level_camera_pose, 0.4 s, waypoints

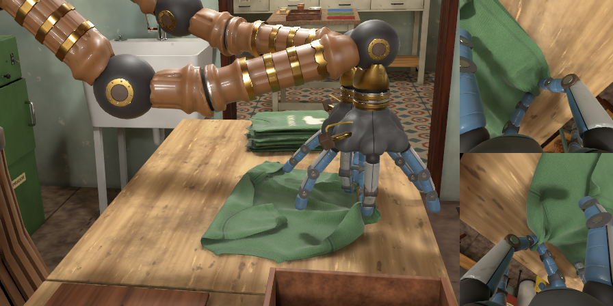R 230 442 943, 0 100 0, 12 0 99, 0, tips 0 -11 179, 116 0 177, 0 9 179, -116 0 177. L 244 483 1140, 0 100 1, 41 -1 91, 24, tips 0 22 176, 143 0 160, 0 -22 176, -143 0 161. Camera 500, -1 34 94, 100 3 0
R557611486500600500512500599000t500500500i500500500m500500500r500500500 L561621535500600501541499591024t500500500i500500500m500500500r500500500

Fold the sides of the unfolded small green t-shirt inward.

R558611486501600499512500599000t500527481i501500500m500462470 L561622536500600501541500591000t500481490i494500505m500527484r505500504
